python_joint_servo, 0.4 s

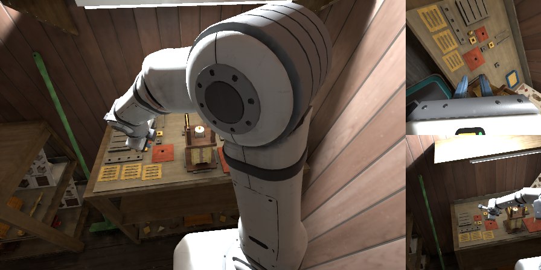R joints -45 11 119 -33 37 -1, 456 298 235, 44 -2 -90, 85 -34 42, 27. Torso joints 530. Head -6 46. Camera 3 142 722, 69 -7 -72, -10 -100 0
arm.servo_j([-0.791, 0.200, 2.069, -0.571, 0.638, -0.009])
arm.gripper.move(0.027)
torso.move(0.530)
head.move(-0.097, 0.809)

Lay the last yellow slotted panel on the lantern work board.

arm.servo_j([-0.686, 0.187, 1.942, -0.275, 0.807, -0.195])
arm.gripper.move(0.024)
head.move(-0.097, 0.808)
